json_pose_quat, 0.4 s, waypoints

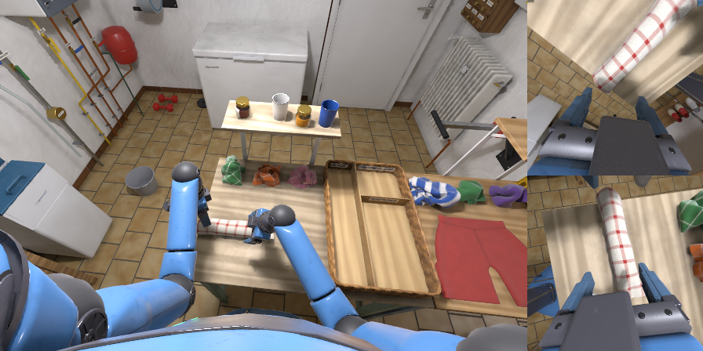R 427 87 128, 17 46 -87, 98 -5 17, 81. L 458 268 151, -8 -3 -100, -84 -54 8, 80. Base. Head 6 54. Camera 104 8 918, 58 6 -81, 10 -99 0
{"right": {"position": [0.427, 0.087, 0.128], "rotation": [0.107, -0.685, -0.682, -0.230], "gripper": 0.081}, "left": {"position": [0.458, 0.268, 0.151], "rotation": [0.032, 0.876, -0.480, -0.029], "gripper": 0.080}, "base": [0.000, 0.000, 0.000], "head": [0.100, 0.946]}

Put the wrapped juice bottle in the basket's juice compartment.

{"right": {"position": [0.435, 0.124, 0.119], "rotation": [-0.015, -0.696, -0.694, -0.183]}, "left": {"position": [0.442, 0.317, 0.172], "rotation": [-0.008, 0.961, -0.271, 0.046]}}
